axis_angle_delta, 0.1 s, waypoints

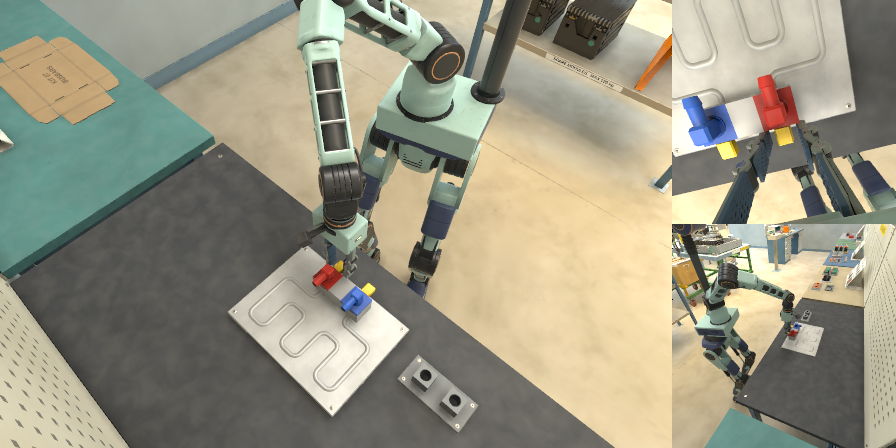R 518 1 65, 0 0 -100, -27 -96 0, 38. Base. Camera 980 229 955, -51 -26 -82, -46 89 0

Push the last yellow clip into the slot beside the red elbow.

position: 0.0 0.0 0.8; rotation: -1.00 -0.04 -0.08 0.4
base: 0.0 0.0 0.0
